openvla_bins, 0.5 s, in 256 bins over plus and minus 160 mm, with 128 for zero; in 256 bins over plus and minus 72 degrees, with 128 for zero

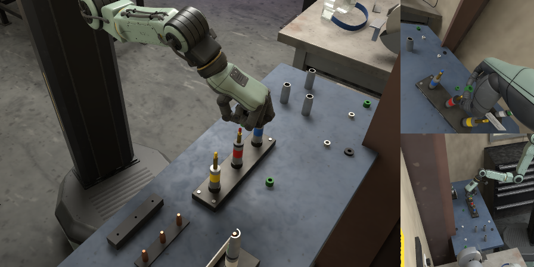R 103 -17 888, 4 74 67, 93 22 -30, 6, tips 22 38 128, 24 71 130, 8 54 76, -14 52 68. Base. Camera 767, 0 -71 -70

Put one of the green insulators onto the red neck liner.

121 130 129 128 128 128 0 128 126 130 128 130 130 128 127 130 128 127 130 128 128 128
